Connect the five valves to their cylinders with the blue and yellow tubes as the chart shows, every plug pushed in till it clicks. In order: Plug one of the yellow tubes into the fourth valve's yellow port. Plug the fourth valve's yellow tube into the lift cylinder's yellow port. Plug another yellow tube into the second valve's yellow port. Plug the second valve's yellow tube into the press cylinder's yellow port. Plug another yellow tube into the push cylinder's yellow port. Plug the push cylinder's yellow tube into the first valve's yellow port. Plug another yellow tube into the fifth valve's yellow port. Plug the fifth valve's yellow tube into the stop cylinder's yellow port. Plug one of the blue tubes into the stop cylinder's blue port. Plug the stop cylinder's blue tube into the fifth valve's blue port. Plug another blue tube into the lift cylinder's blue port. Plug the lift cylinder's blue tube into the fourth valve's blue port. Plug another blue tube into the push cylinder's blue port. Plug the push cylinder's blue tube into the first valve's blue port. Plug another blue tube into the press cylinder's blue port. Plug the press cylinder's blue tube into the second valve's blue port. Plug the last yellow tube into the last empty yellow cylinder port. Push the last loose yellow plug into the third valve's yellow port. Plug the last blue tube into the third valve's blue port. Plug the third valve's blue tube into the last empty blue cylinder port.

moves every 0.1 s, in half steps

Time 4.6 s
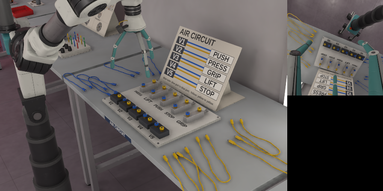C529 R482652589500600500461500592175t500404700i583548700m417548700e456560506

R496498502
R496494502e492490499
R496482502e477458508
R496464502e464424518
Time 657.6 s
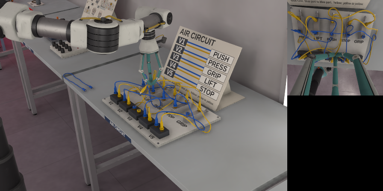C529 R495686622501600500511500401000t500494700i504503700m497503700e457601542

R503460488
R501470490
R501476494
R498484496
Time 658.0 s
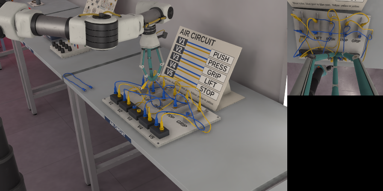C529 R496681621500600500511500401000t500494700i504503700m497503700e457598541

hold
hold
hold
hold
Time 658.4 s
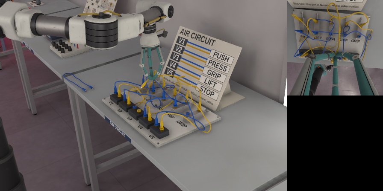C529 R496680620500600500511500401000t500494700i504503700m497503700e457598540

hold
hold
R494498499
hold
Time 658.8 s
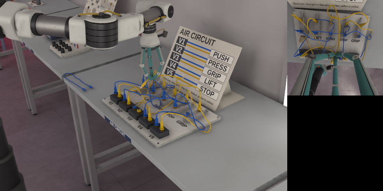C529 R496680620500600500511500401000t500494700i504503700m497503700e457598540

hold
hold
R506492487
R515486470502498500500
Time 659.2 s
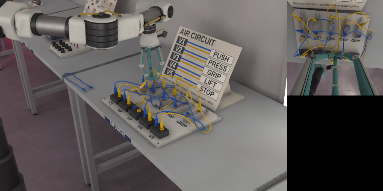C529 R496680620500600500511500401000t500494700i504503700m497503700e456597540

R530478449502492500500
R538474432502484500500
R545472417500476500500
R551472405500470500500
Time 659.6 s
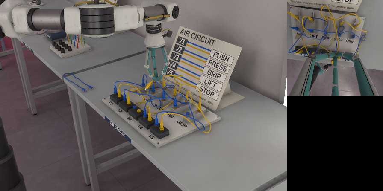C529 R502677610500600500518500402000t500494700i504503700m497503700e455585536

R552474397500466498500
R550480393500462498500
R547488388500460498500
R543496386500458500500
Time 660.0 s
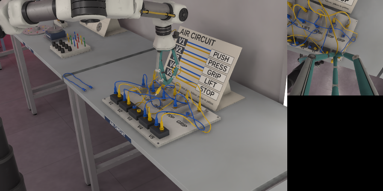C529 R509674596500600500535500406000t500494700i504503700m496503700e451572532

R539504386500456500500
R537508385500454500500
R535512385500452500500
R533516385500452498500
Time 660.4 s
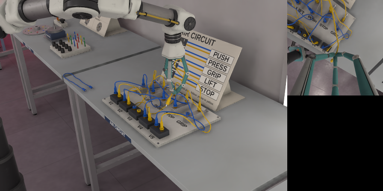C529 R517676575500600500560501420000t500494700i504503700m496503700e447568528

R532526389500452498500
R530538393498452498500
R525554400498454500500
R522568408498454500500
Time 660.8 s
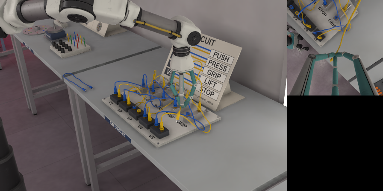C529 R522682557500600500579500438000t500494700i504503700m496503700e446570525

R519580418498456498500
R514588425500458498500
R513594433500460498500
R511598439498464498500
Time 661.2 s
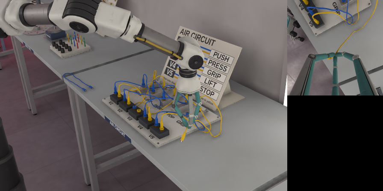C529 R526696544500600501591501459000t500494700i504503700m496503700e448578525

R509600457498468498500
R507600475498472498500
R505592494
R501582506498490498500
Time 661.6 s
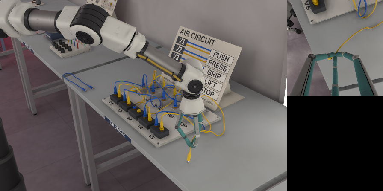C529 R528713539500600501597500475000t500494700i504503700m496503700e452589529

R499568510
R497556510
R497540510
R497530508
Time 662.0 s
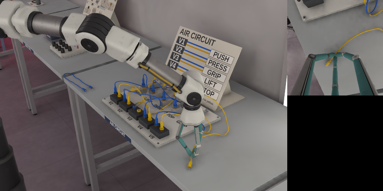C529 R528724540500600500597500476000t500494700i504503700m496503700e453597533

hold
R496506504500500500500
hold
hold
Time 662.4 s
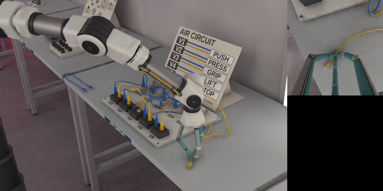C529 R528726541500600500597500476000t500494700i504503700m496502700e454599534

hold
hold
hold
hold
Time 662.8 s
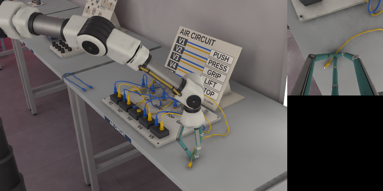C529 R528726541500600500597500476000t500494700i504503700m496502700e454599534

Rt500510496i487492494m514491493
Rt500499498i499499497m502499497
Rt500487500i512507499m488507499
Rt500483501i517510500m483510500
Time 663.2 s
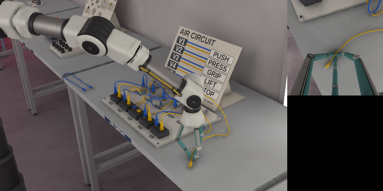C529 R528726541500600500597500476004t500489699i506504698m494504699e454599534

Rt500484501i517509501m484509501
Rt500490500i508504500m492504500
Rt500495500i502501500
Rt500501500i499500500m498501500
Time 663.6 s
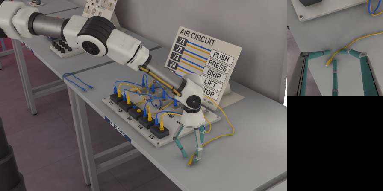C529 R528726541500600500597500476038t500473699i522512699m479512699e454599534

Rt500502499i497498499m503499499
Rt500513496i484491495m516491495
R496492500t500522493i473484489m528484489
R496482500t500498502i505503502m495503502
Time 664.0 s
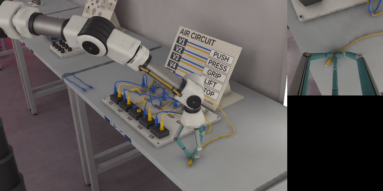C529 R528726541500600500597500476000t500490694i505501693m496501693e454599534

R496468500
R494456497t500487504
R493442491498502502500
R492434485496506502500
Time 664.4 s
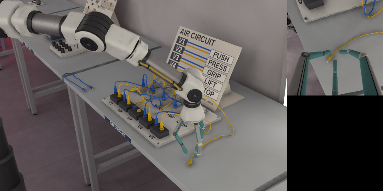C529 R528719540500600499597500476036t500476699i521512700m480512700e453595532

R490430477490510503500t500505500i496498500m504497500
R487434472487514505500
R487440470485516504500t500505500i495498500m504498500
R489448471487514505500t500505499i493496498m507496498
